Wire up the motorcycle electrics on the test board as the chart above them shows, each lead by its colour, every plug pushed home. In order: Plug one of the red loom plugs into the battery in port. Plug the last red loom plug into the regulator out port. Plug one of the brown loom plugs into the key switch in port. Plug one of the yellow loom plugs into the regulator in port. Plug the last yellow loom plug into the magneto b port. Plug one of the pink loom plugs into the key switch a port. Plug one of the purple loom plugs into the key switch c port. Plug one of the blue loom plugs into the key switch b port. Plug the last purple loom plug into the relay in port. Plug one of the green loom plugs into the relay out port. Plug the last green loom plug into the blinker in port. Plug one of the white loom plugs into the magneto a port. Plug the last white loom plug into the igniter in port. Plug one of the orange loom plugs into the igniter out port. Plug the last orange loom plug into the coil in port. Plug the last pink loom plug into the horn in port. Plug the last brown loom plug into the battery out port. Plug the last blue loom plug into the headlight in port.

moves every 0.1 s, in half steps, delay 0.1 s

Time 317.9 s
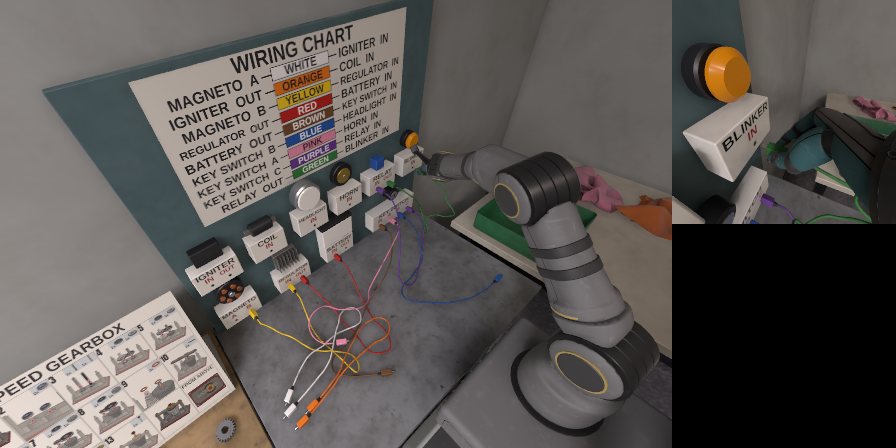C543 R556639455458573553578500562002t514529604i514550605m505538552e566572342

Rt500511496i501489496
hold
R499498503
R497498503
R496498506
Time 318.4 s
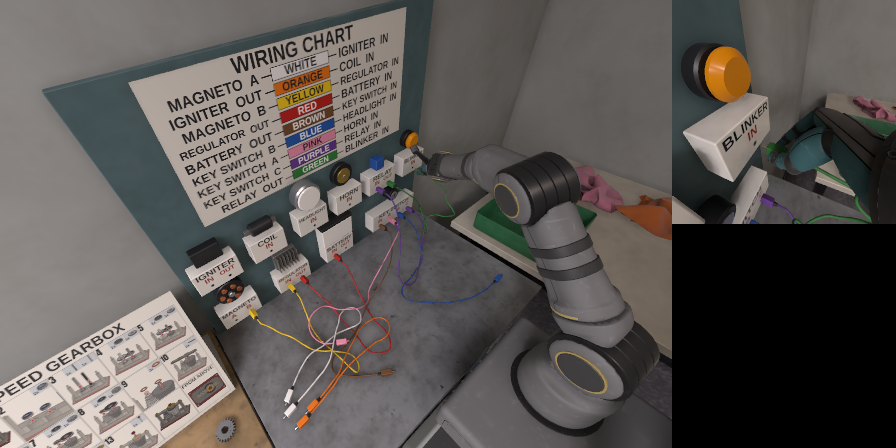C543 R556639455458573553578500562002t514529604i513550605m505538552e566572342

R494498508
R492498509
R492498509
R492500509
R495500510
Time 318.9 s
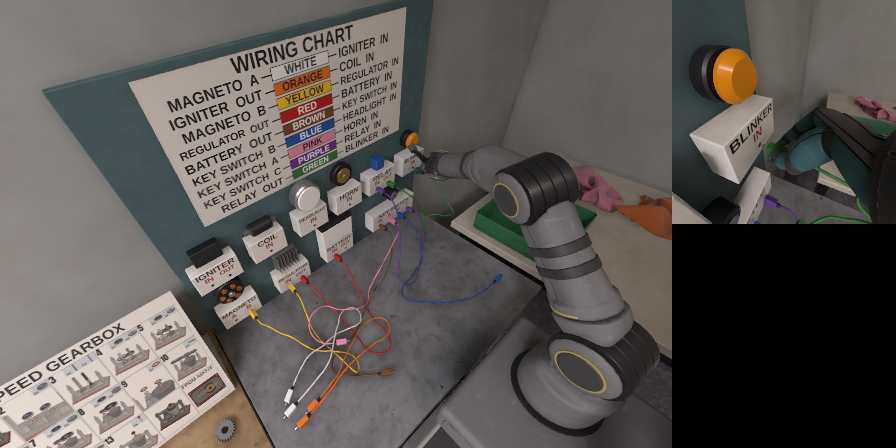C543 R555639456458574553578500562002t514529604i513550605m505538552e566573343

R494500508
hold
hold
Rt502514495i502486494
Rt503517494i503483493
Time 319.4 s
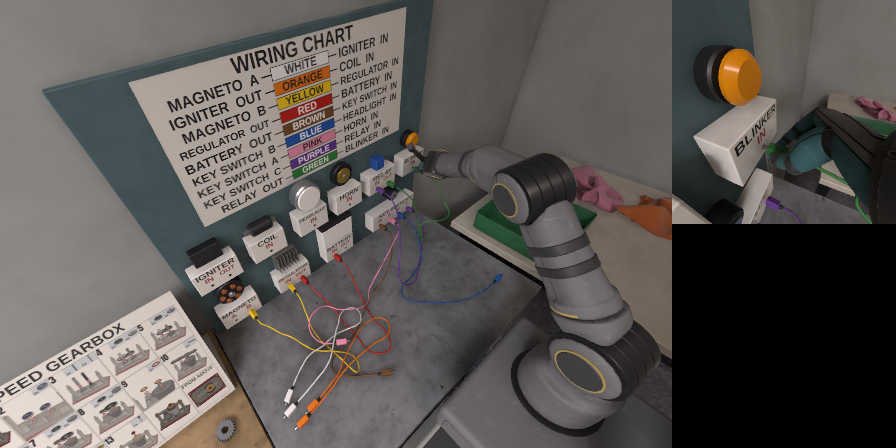C543 R554639457458574553578500562002t513529604i513550605m505538552e566574344

Rt503520492i504480491
Rt504523490i505477489
R495498504t504526488i505475487
R492498507
R489498510
